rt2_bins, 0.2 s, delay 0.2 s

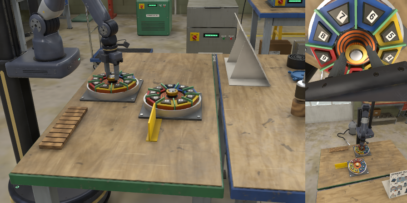R 408 -117 75, 0 0 -100, 84 -54 1, 48. Base. Camera 813 -1547 641, -14 89 -43, 99 14 -3

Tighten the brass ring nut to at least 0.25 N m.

0 128 128 128 128 128 36 160 128 128 128
